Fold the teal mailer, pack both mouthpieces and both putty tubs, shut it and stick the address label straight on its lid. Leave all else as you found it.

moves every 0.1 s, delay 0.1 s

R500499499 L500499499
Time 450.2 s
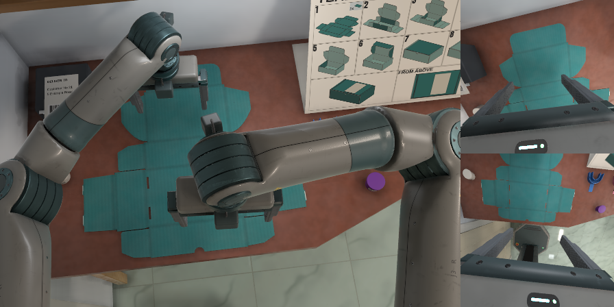C571 R495702291500600500600500505128e571665306 L465746362500600500600500505128e411694298

R500500499
Re501502500 Le503499500
Re502501500 L500500498e503497500
Re502499500 Le503495499
Re503497500 Le503492498
R500500498e503496500 Le503490498
Re503495500 Le504488498
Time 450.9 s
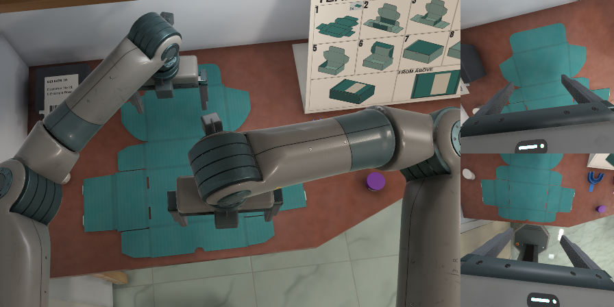C571 R495702291500600500600500505128e572664306 L465746362500600500600500505128e411693297

Re503495499 Le504488497
Re504495499 Le504487497
Re504494499 Le505486497
Re504494498 L500499499e505485497
R500499499e504493498 Le505485497
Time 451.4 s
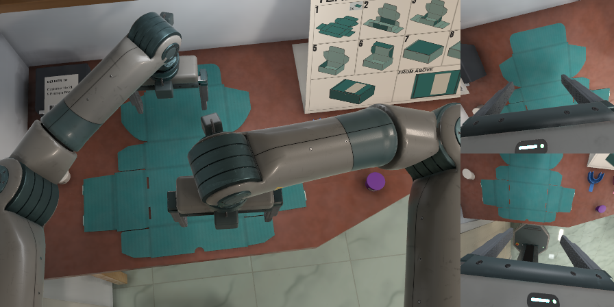C571 R495702291500600500600500505128e573661306 L465746362500600500600500505128e412688296

Re504494498 Le505486497
Re503494498 Le505488497
Re503495498 L500498499e505489498
R500498499e503496498 Le505491498
hold
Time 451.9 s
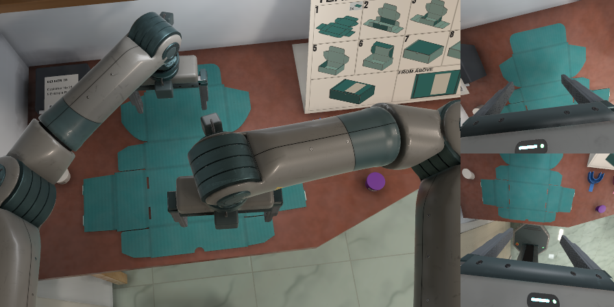C571 R495702291500600500600500505128e574658305 L465746362500600500600500505128e413683295

hold
hold
hold
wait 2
R499499498
L499498498 B500498501
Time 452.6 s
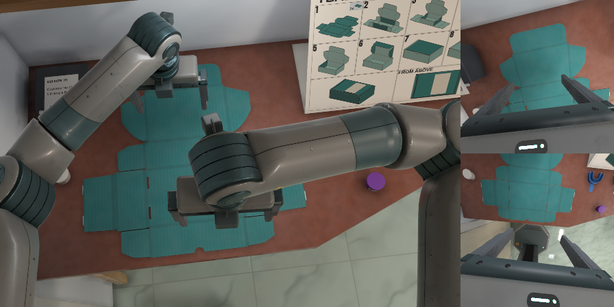C571 R495702291500600500600500505128e574657305 L465746362500600500600500505128e413681295

R498499498
R498499498 L499499498 B500497502
R498499498500501500500 L499499498 B500496502
R496499498 L497499499500501500500 B501495502
R496499498 B501495502
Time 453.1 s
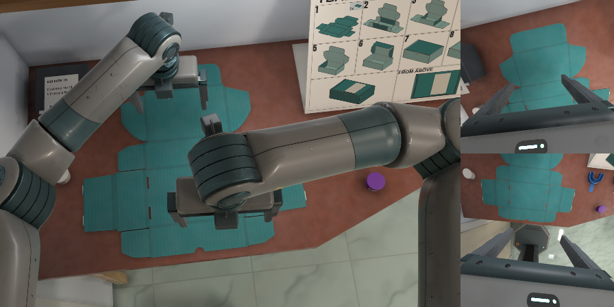C571 R495702290500600500600500505128e574657305 L465746362500600500600500506128e413681294

R496499498 L497499499 B501494503
R495499498500501500500 L496499498500501500500 B500493503
R495499498 L496498498 B500493504
R494499497 L497498498 B500492504
R493499497500501500500 L496498498500501500500 B501491504
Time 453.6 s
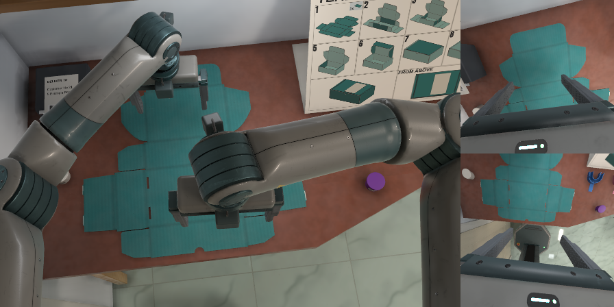C571 R495702291500600500600500505128e574657307 L465746362500600500600500505128e414681294

R492499497 L496499498 B501491504
R493499498500501500500 L496499499500502500500 B501491505
R492499497500501500500 L495500499 B501490505
R491499497501502500500 L495499498 B501488505
R491499497 L495499498500501500500 B501488506
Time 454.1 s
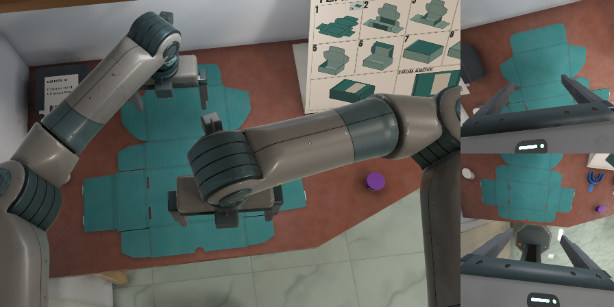C571 R495702291501600500600499506128e573657310 L465746362500600500600500505128e416681293

R491499497 L495499498500502500500 B501488506
R490499497500501500500 L494499498 B501487506
R489499496500502500500 L493499498500502500500 B501486506
R489499496 L493499498 B501486507
R490499496500502500500 L494498498500502500500 B501486507
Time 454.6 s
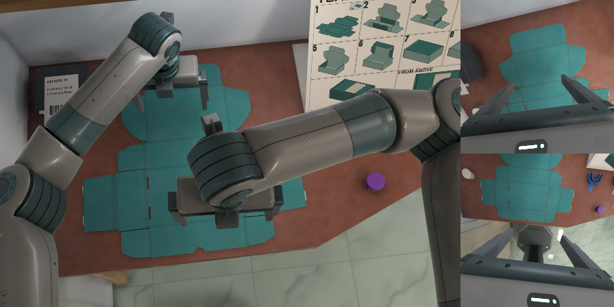C571 R495702291501600500600499505128e573657313 L466746362500600500600500505128e418681291

R489499496500502500500 L493499498 B501485507
R488499496 L493498498500502500500 B501485508
R488499497500502501500 L493499498500502500500 B502485508
R487499497500502501500 L493499498 B502484508
R487499497500502500500 L492499498501502500500 B501483508
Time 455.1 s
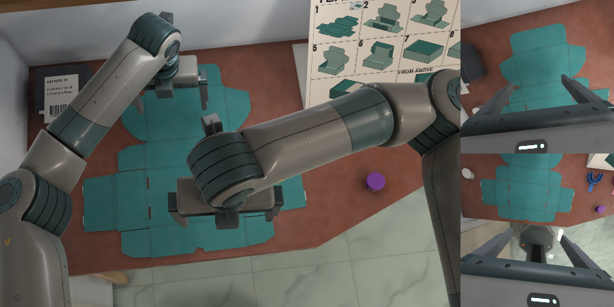C571 R495701291501600500600499505128e571656316 L466746362500600500600500505128e420681290

R488500496500502500500 L492499498500502500500 B501483508
R488499495500502500500 L492498498500502500500 B501483508
R487499496500502500500 L492498498500502500500 B502483508
R486499496500502500500 L492499499500502500500 B501483509
R486499497500502500500 L492499499500503500500 B502482509
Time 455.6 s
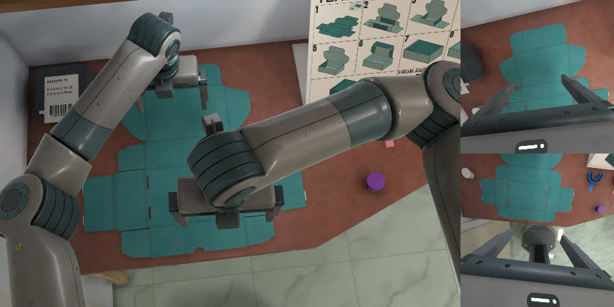C571 R495701291501600500600499506128e571656319 L466746362500600500600500506128e423681288

R486499496501503501500 L492499498 B501482509
R486499496 L492499498500502501500 B502482508
R486499496500502501500 L492499498500502501500 B501482508
R486499495500502500500 L491499498501502500500 B502481509
R486499496500503500500 L491499498500502500500 B501481510
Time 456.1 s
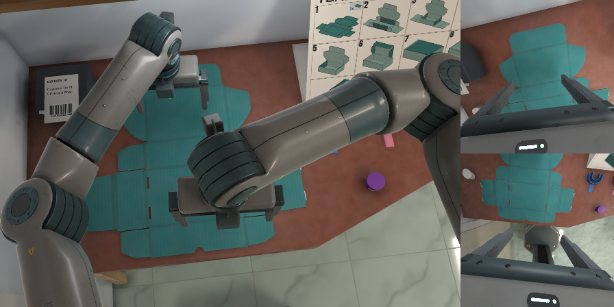C571 R495702291500600500600500506128e570656322 L466746362500600500600500505128e427681286

R486499496 L492498498500503500500 B502481509
R486499496500502500500 L492498498 B502481509
R486499496500502500500 L492498498500503500500 B502481509
R486500496500502500500 L491499498 B501482509
R486499496500503500500 L491499498500502500500 B501482509
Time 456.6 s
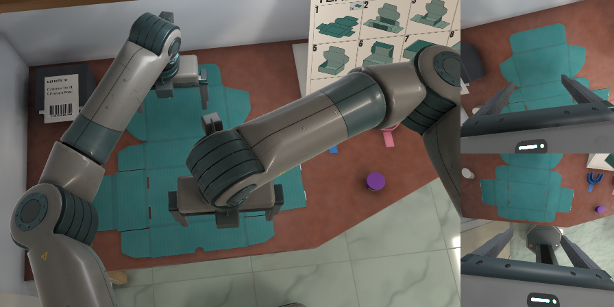C571 R495702291501600500600499506128e569655324 L466746362500600500600500505128e431681284

R485499495 L491499498501502500500 B502482509
R486499496500503501500 L492499498500502500500 B502481509
R486500497 L493499499500503500500e498495499 B501482509
R487499497500502501500 L493499499 B501482509
R487499496501502500500 L492498498500502501500 B502482508
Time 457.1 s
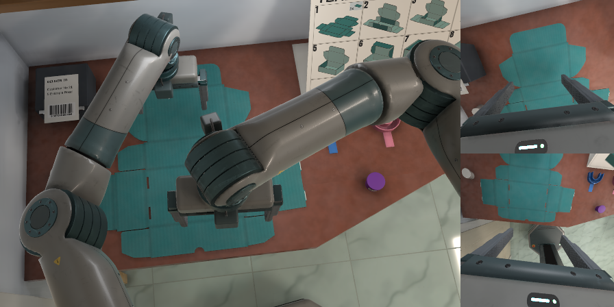C571 R495702291501600500600499506128e568655326 L465746362500600500600500505128e435681282

R487499495501502500500 L492499498500502500500 B502482508
R487499496500502500500 L492499499500502500500 B501483509
R488499497500502500500 L492499499500502500500 B501483509
R487499496500502500500 L493498498501502500500 B501483508
R488499496500502501500 L494498498501502500500 B501483508
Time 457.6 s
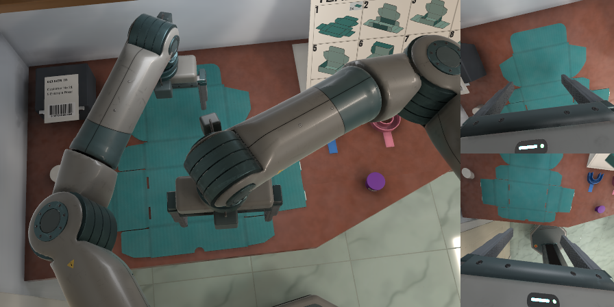C571 R495702291501600500600499506128e567654328 L465746362500600500600500506128e439679281

R489499497500502501500 L494498498500502500500 B501484508
R489499496500502501500 L494499498500502500500 B502484507
R489499497500502500500 L493499498500502501500 B502485507
R489499497500502500500 L493499499500502501500 B501485507
R490499497500502500500 L493499499500502501500 B501486507
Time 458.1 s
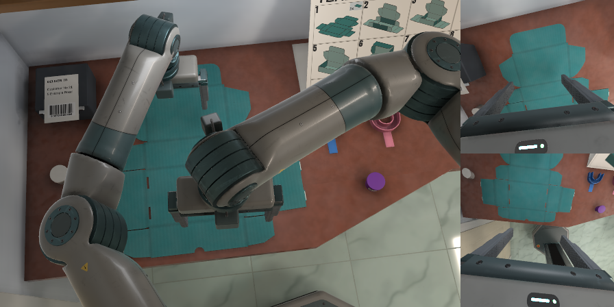C571 R495702291501600500600499506128e567653329 L465746362500600500600500506128e443679279

R490499496 L494498498500502500500 B501486507
R491499496501502501500 L495498498500502500500 B501487507
R491499498 L495499499 B501487506
R491499498500502500500 L496499499500502500500 B501488506
R492499498500502500500 L496499499 B501488506
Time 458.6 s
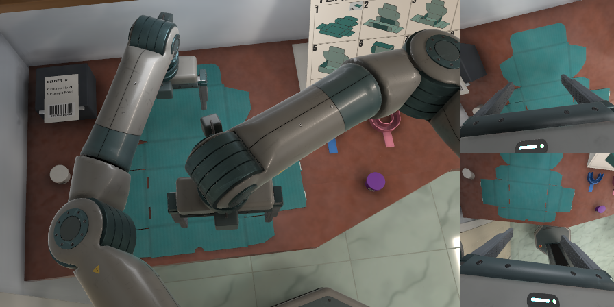C571 R495702291500600501600499506128e567652329 L465746362500600500600500505128e447679278

R492499497 L496499498 B501489505
R493499497 L496498498500501500500 B501489505
R493499497500501501500 L496498499 B501490505
R494499497 L496498499500501500500 B501491505
R494499498500501500500 L497498499500501500500 B501492504
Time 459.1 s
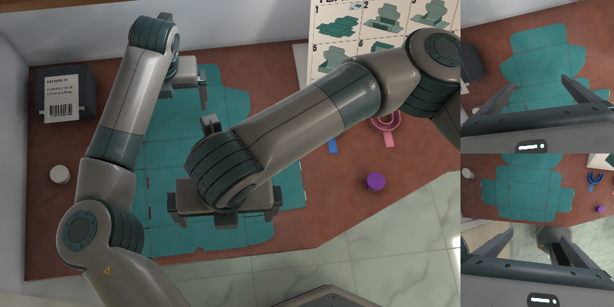C571 R495702291501600500600499506128e567652330 L465746362500600500600500506128e450679278

R495499498500501500500 L497499499 B500492504
R495499498 L498499499500501500500 B500492503
R496499498500501500500 L498499498 B500493503
R497498498 L499498499500501501500 B501494503
R497499499500501500500 L498499499 B501495503
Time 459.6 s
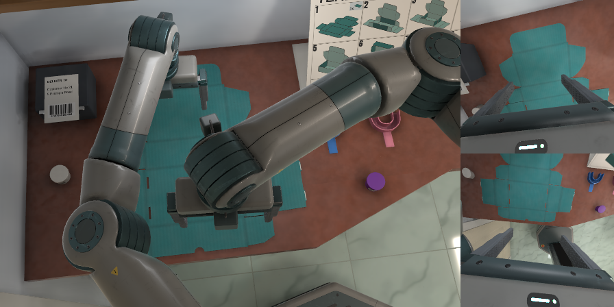C571 R495702290501600500600499506128e567651330 L465746362500600500600500506128e452678278

R497499498 L498499499500501500500 B501496502
B500497502
R499499498 B500497501
L500498498 B500497501
R500499499500501501500 L501498499
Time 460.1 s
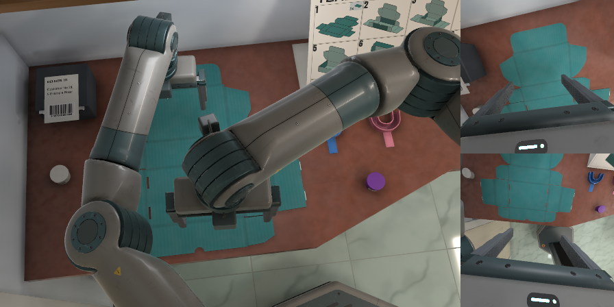C571 R494702290501600500600499506128e567651329 L465746362501600500600499505128e453678277

hold
hold
hold
hold
hold
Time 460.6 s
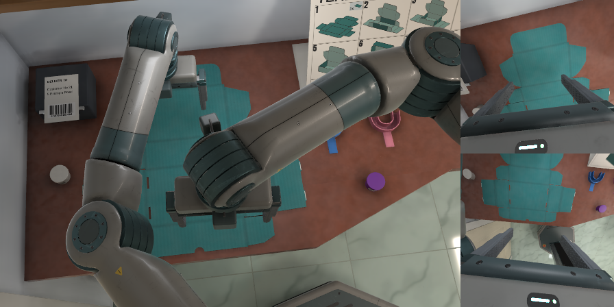C571 R494702291500600500600500505128e567651330 L465746362501600500600499505128e453678277

hold
B500498501
B501489508
B503475518
B505464526
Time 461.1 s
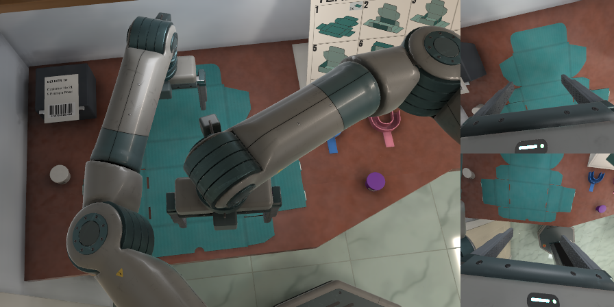C571 R494702290501600500600499506128e568651330 L465746361501600500600499507128e454678277

B505464525
B503476516
hold
hold
hold
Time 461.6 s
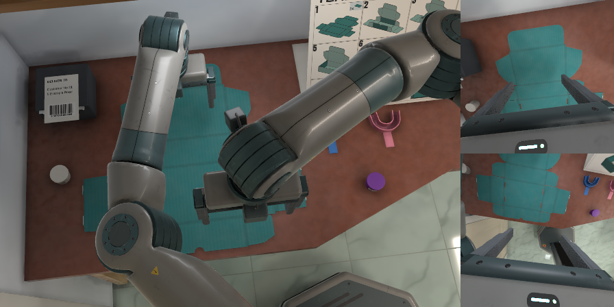C571 R503701292500600500599500512128e572651336 L469745361500600499599500512128e462678275

hold
hold
hold
hold
hold
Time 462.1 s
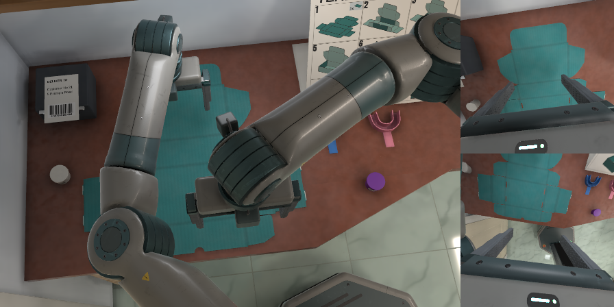C571 R501702291500600500599500512128e571651335 L467746360500600500599500512128e461678275

hold
hold
hold
hold
hold
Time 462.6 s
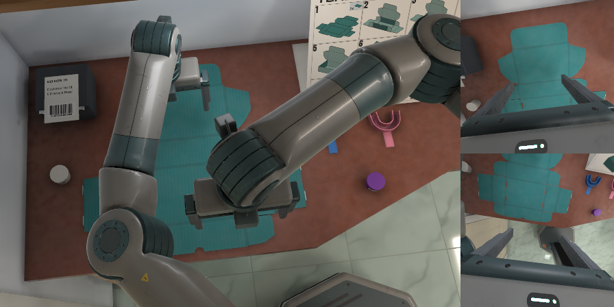C571 R501702291500600500599500512128e571651335 L467746360501600500599499513128e461678275

R499510500500490500500e501494501 L509501485500500492500
R495521500501480500494e500495500 L517503470500500484472
R491534501501468500500 L526507452500499474500
R488543502501461500492 L532507442499499468460
R487547503501456499500 L535507436499499464460
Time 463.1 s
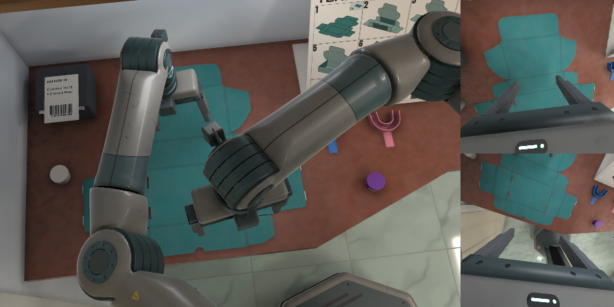C571 R499709291501600501594499533114e571650335 L472747351517598500598483513085e457682268

R487549504501454499493 L536505437499499463460
R487549504501454500500 L531503446499499468460
R488550504501454500492 L525501458499500475464
R487549504502454501500 L516499474500500484500
R487549504502454500492
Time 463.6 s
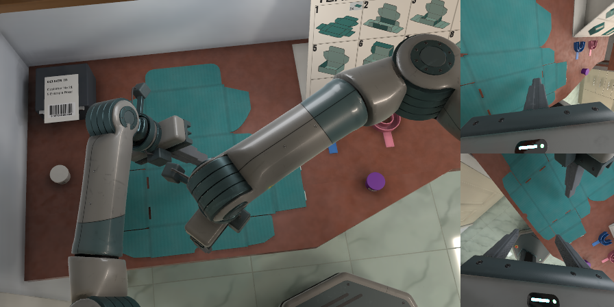C571 R493728293501600502557498582099e568658332 L484750330556583500582444514000e449694246

R487549504502453500500
R487548503501455500489
R489540502501461500500
R492530502501471501500
R496517501501482501500
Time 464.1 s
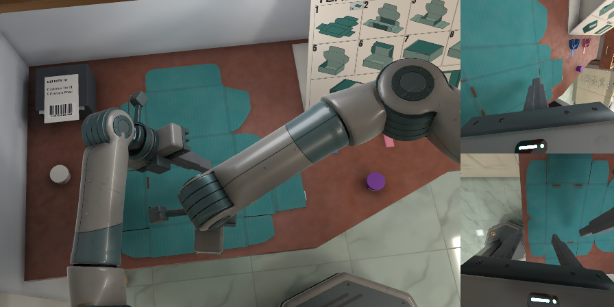C571 R488747294501600504501496600080e565666326 L485750328560580500579440514000e449696243

hold
hold
R501500499
hold
hold
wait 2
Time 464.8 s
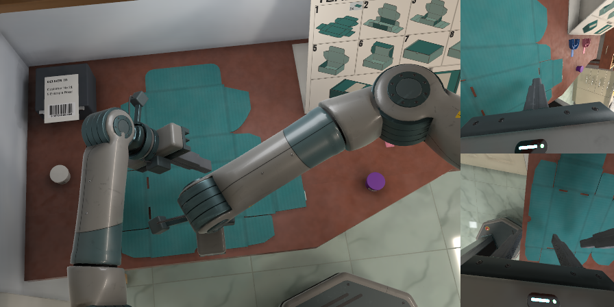C571 R487751294499600504490496599080e564668325 L485750328560580500579440514000e449696243

R503498499 L503498498
hold
hold
R502498499
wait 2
R501517499 L501517499
R501534499500499500500 L501533499
